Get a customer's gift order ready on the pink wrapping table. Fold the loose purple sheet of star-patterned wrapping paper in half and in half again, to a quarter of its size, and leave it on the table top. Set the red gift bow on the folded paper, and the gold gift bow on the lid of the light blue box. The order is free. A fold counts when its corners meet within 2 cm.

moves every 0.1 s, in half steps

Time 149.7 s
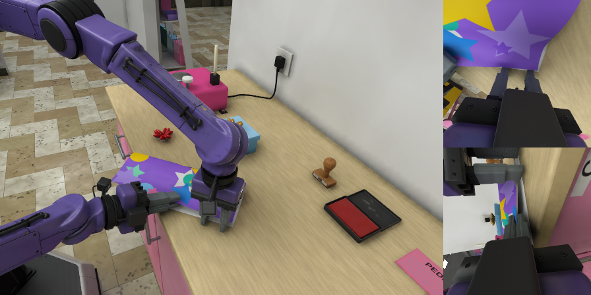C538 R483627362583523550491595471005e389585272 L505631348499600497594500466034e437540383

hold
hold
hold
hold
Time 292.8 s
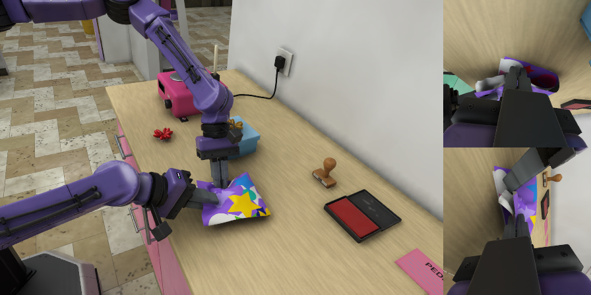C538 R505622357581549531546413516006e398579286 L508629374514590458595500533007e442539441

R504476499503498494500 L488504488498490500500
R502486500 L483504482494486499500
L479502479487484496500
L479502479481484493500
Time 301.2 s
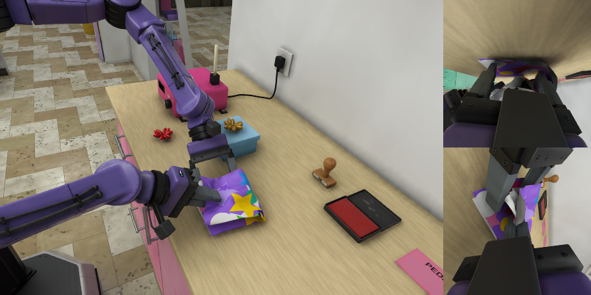C538 R506621357581549532546413517006e398579286 L508626368534570437594481529076e438545452

R498526498518510514500
R496528499520510515500
R496528499521512517500
R496526499519512518500
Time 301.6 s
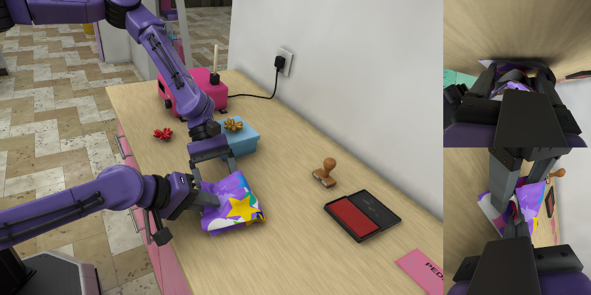C538 R505625357579552533554416505006e398581287 L508626368534570437594481529076e438545452

R498522498514508512500
R498518498 L498510500
hold
hold
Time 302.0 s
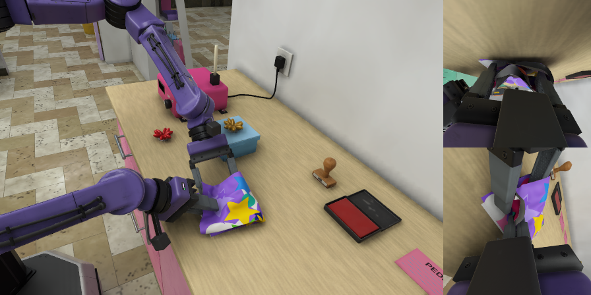C538 R505627357577554534558418498006e397582288 L508626368534570437594481529076e438545452

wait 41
R502508498500502502500 L498508500
R502508498501502504500 L498506502e498500502
R502510498 L493498507e497498508
Re506494499 L488488516
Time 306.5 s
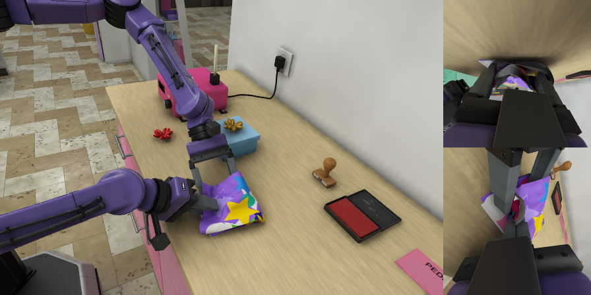C538 R505627357577554534558419498006e397582288 L508626368534570437594481529076e438545452

L482474527
L478456533502500500497
L473448540
R500510498498500502500 L472442542502500502490e463462552
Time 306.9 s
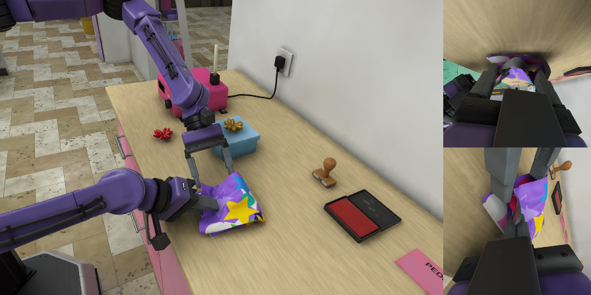C538 R505627357577554533558419497006e398581288 L505621372534571438594480529074e435539457

R500510498490494497500 L478436533505496507490e469456539
R498512500479486493500 L491434521510490515460e484446512
R496512501470480490500 L513446494513486522460e512448472
R496514501468478488500 L534470471515484524472e534454437
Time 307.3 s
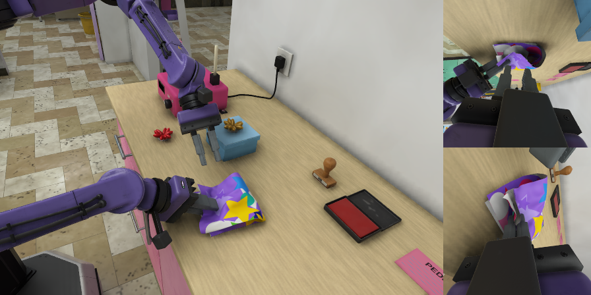C538 R504628357577554533555417508006e398580288 L502610377532575442594484532024e431532461

R498512500475484493500 L550496453518482526500e550476410
R500512498486490498500 L553510448517484524500e551486400
R500510498494496501500 L539512460512488516500
L523508477
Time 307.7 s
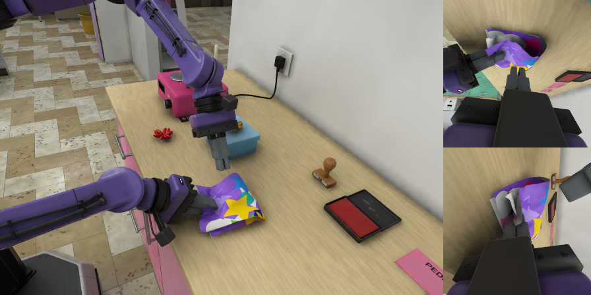C538 R504628358577554533550416520006e399578287 L509610370526584452592494539003e439529447

hold
hold
hold
hold
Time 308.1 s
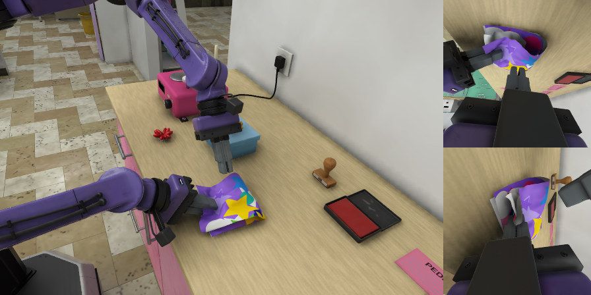C538 R504628358577554533550416520006e399578287 L510610369526584453592494540003e440529445

hold
hold
L502502500
L504502499
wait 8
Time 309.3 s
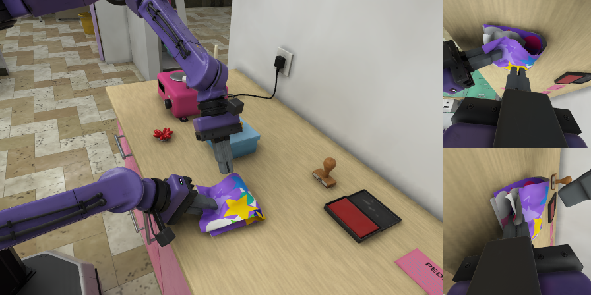C538 R504628358577554533550416520006e399578287 L511611369526584453592494540003e440529445

L502520488495498507500
L505538477489496510500
L506558471489496510500
L511564476
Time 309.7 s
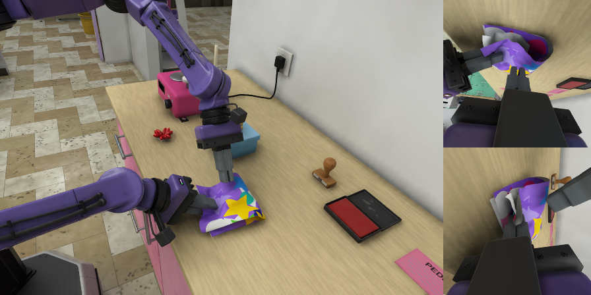C538 R504628358577554533550416520006e399578287 L511616365523583450591500541003e441533443

L514562486
L518558496
L523548503
L525538507
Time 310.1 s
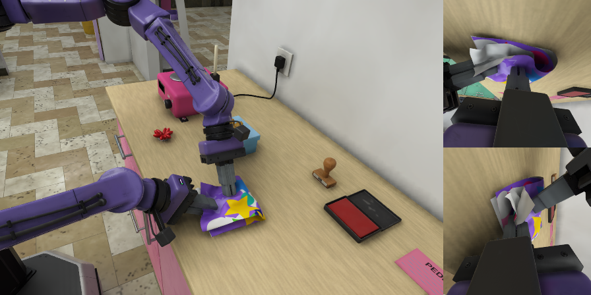C538 R504628358577554533550416520006e399578287 L514625364523583449591500541002e443539439

L532526512
L536520515
L543512516500500500500
L543510518
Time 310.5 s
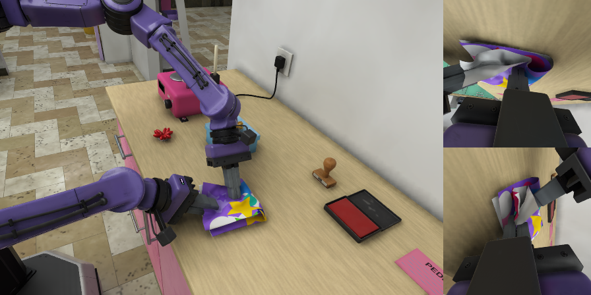C538 R505628358578554533550416520006e399578288 L517627365521583448592502540000e444544436

L539508519
hold
hold
R489510493
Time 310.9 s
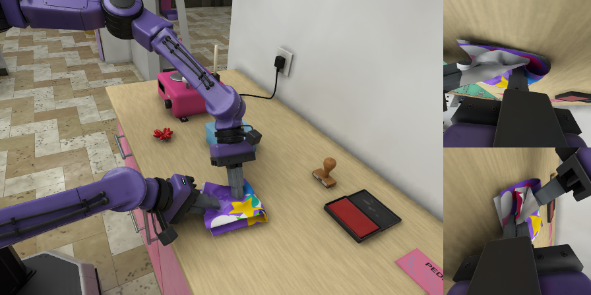C538 R506628358578553533549415520006e399578289 L519627365519583447592504539000e444546435

hold
hold
hold
hold
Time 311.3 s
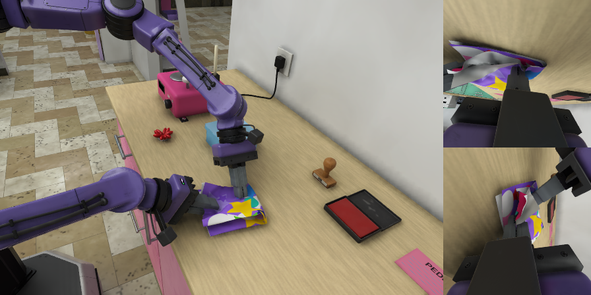C538 R505628358578554533550416520006e399578288 L521628367522583448591502541002e444546435

hold
L506502503
hold
hold
L507500505503498495500
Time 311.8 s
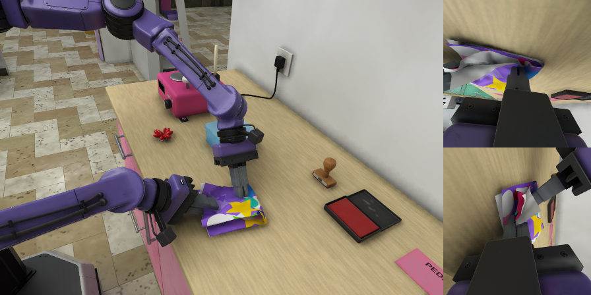C538 R505628358577554533550416520006e399578288 L521628367522583448591501541003e444546435

L507496507505498493500e497496510
L510486511e497486510
L510474513e496486515
L521462523
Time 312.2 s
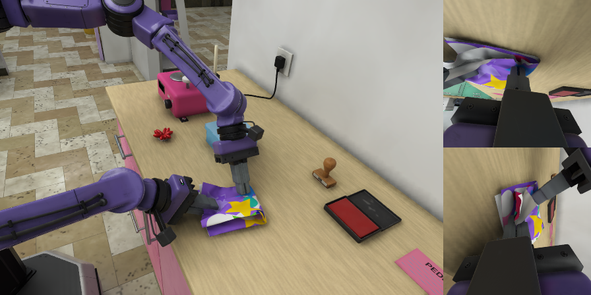C538 R504628358577554533550416520006e399578288 L522625369525583450591498542003e444545436

L528458530
L526468527
L516482516
hold
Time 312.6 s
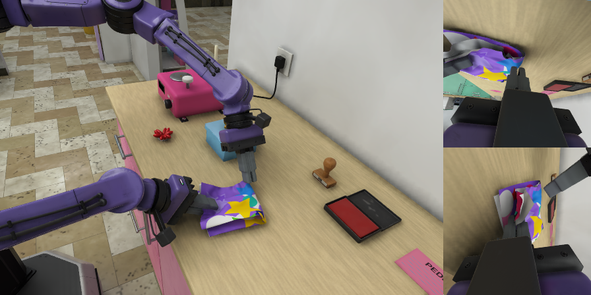C538 R504628358577554533550416520006e399578287 L526620373525583450591497542003e444543437

hold
hold
L498510502498492502500
L497522506497488505500
L499536508497486505500
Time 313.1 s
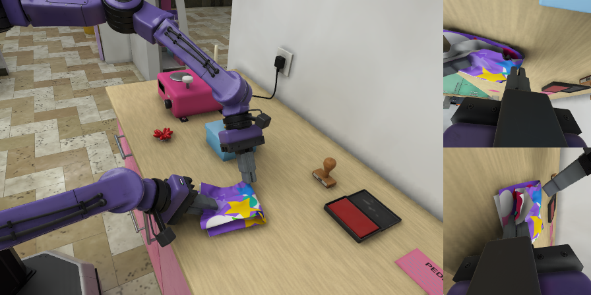C538 R504628358577554534550416520006e399578287 L525622373526583451589499545003e444543437

L503542508
L505542503
L506534501
L504524499
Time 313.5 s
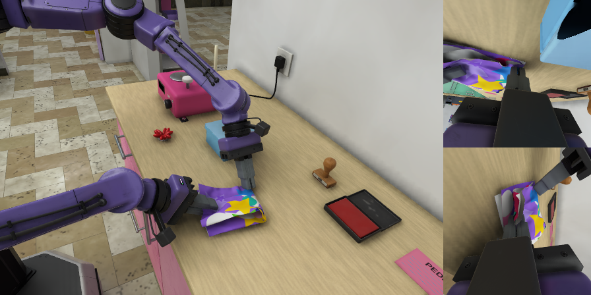C538 R504628358577554533550416520006e399578287 L526627374527583451588500548003e444547436

L504512499
L504494497
L505474489
L509464464495494497500
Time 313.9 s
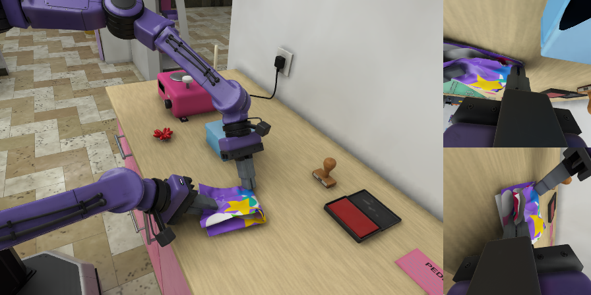C538 R504628358577554533550416520006e399578287 L526626373527583451588500548003e444546436

L512466442491486495500
L515494447491486495500e505506477
L516522468
L511540492
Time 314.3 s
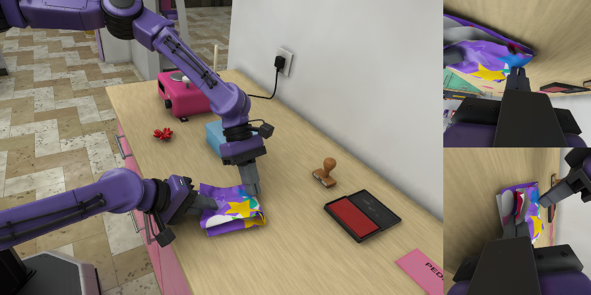C538 R504628357577554534550416520006e399578287 L528625366532580449585500553003e445546433

L508538501
L506524503
L504512499
L501490496
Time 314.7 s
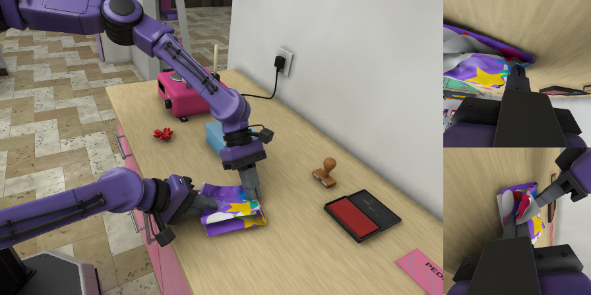C538 R504628358577554533550416520006e399578288 L529627366532580449585500553003e445549431

L501464490500498500500
L500438472495490497500
L496428454491484493500
L496446458491484495500
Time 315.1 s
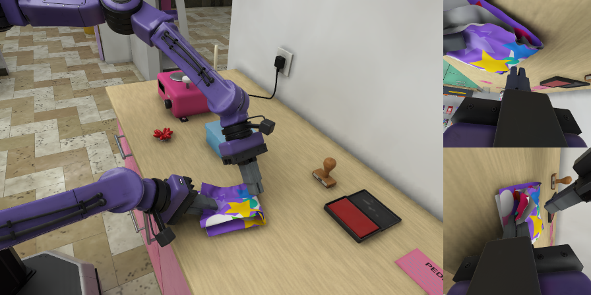C538 R504628358577554533550416520006e399578287 L528618362537578449582500558003e445542432

L498470474495490497500
hold
hold
hold
hold
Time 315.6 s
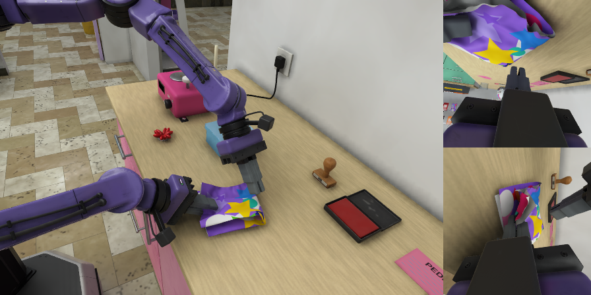C538 R504628358577554533550416520006e399578287 L528616359539577449580500560003e445538431

hold
L485500476503514504500
L471500454507526505500
L465514440507536505500
L472532447506538503500
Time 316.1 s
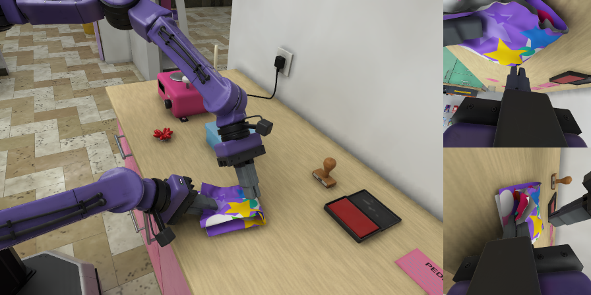C538 R504628358577554533550416520006e399578287 L525616354532579447586500552003e445539429

L487544465505532503500
L504546483502522502500
L518538496498508500500
L525532503496498499500
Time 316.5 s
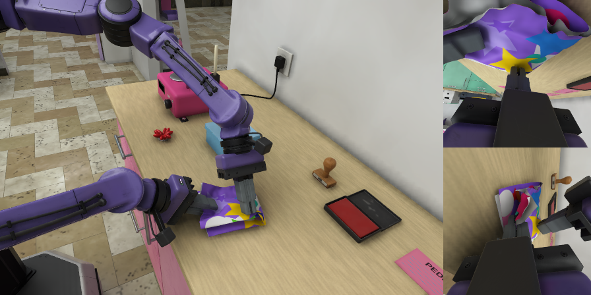C538 R504628358577554533550416520006e399578287 L524623350523580444592500539003e446548423

L531522508495488497500
L536514509494484497500
L538510511494482497500
L540508513494480497500
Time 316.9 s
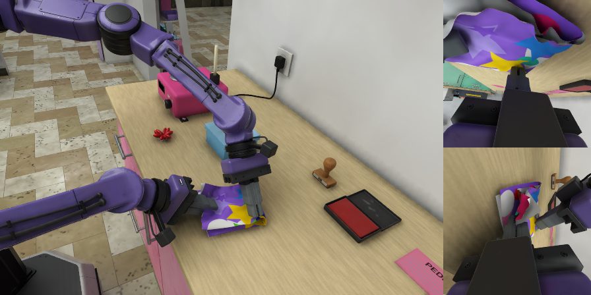C538 R504628357577554533550416520006e399578287 L528625351528578444589500545003e446552420

L536510509493480495500
L533510507493482495500
L525514505495486497500
L519516503
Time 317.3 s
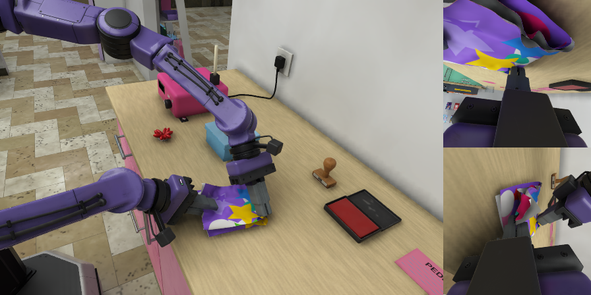C538 R504628357577554533550416520006e399578287 L533626353535575444585500553003e445553419

L512520502
L508518501
L506516501500500498500
hold
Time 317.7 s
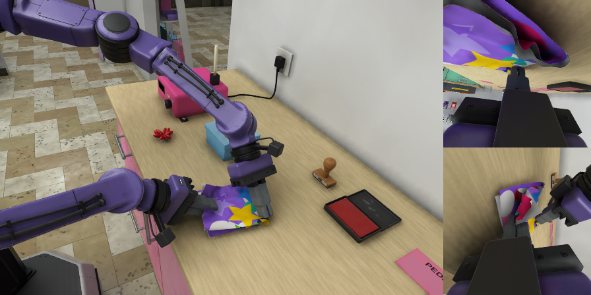C538 R504628357578554533550416520006e399578288 L534627353536575444584501555002e445555418

hold
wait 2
L504506499
hold
hold
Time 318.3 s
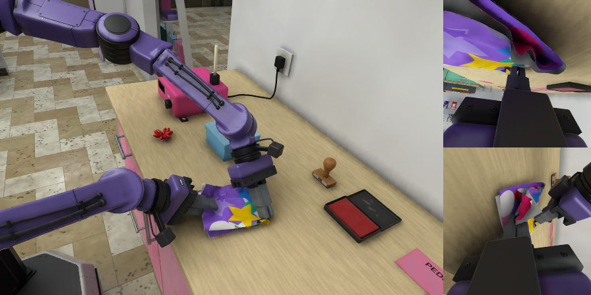C538 R504628357577554533550416520006e399578287 L535628353537574444584500555003e445556418

R498508500 L504510499
R496508503499498504511 L504512499
R496504503
R496508501 L502512498
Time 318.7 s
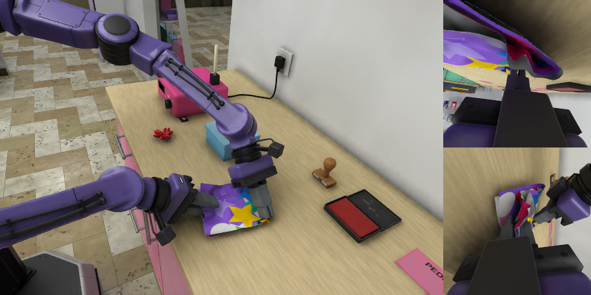C538 R504627358577554533550416521014e399578287 L535628353537574443584500555003e445556417

hold
R498508500
hold
R496506499
R487502496
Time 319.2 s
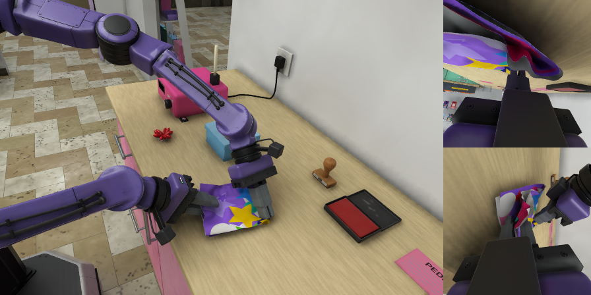C538 R504627358577554534550416521016e399577287 L535628353537574444584500555003e445556417

R474498489
R462492485
R453486480
R446480477
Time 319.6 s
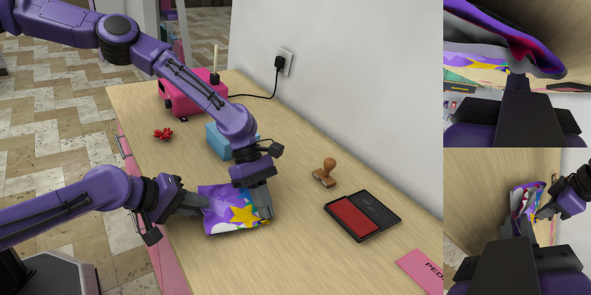C538 R498625355576555533551417521017e397578281 L535628353537574444584500555003e445556417

R442474474
R436462464
R433448455
R438432446
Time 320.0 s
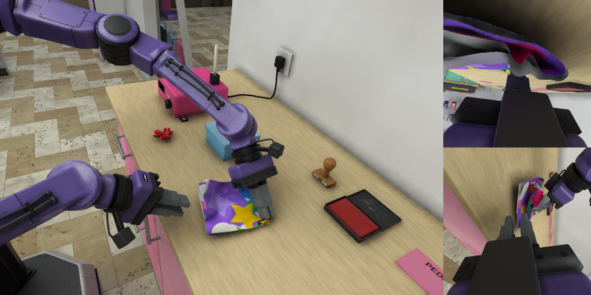C538 R487619349576555533551417521017e393577269 L535628353537574443584500555003e445556417

R448428445
R466444460
R483470478
hold
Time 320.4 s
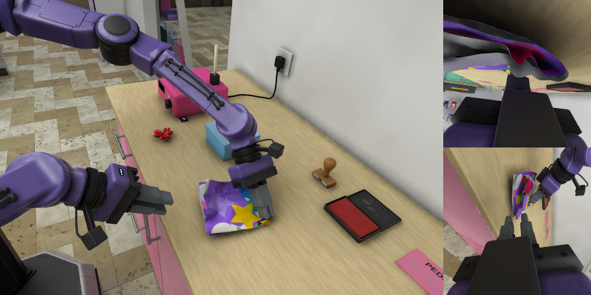C538 R481610343576555534551417521017e389572259 L535628353537574444584500555003e445556417

hold
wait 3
R504502497
R506502497
hold
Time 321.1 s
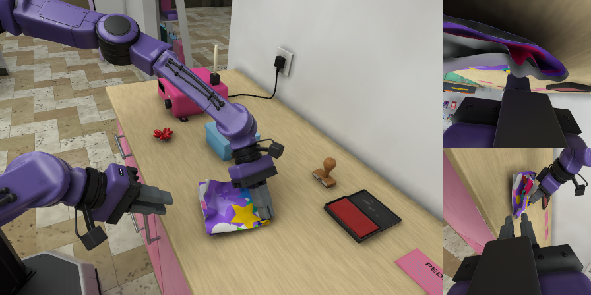C538 R481610343576555534551417521017e388572258 L535628353537574444584500555003e445556417

hold
hold
L498502500502500502500
L495492505504502501500
L490480516505502503500
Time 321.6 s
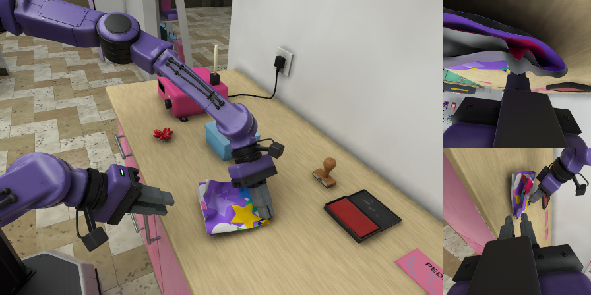C538 R482610343576555534551417521017e389572258 L535628353536575444584500554003e445555418

L484470529505502503500
L481474537505500503500
L483490537505500503500e498478543
L489512526
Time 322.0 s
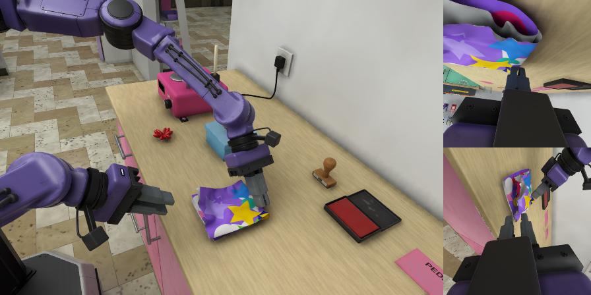C538 R482610343576555534551417521017e389572258 L532624358535577446584500554003e446549425

R500502500 L498526514
L501532506502500502500
L502530502
L500522502
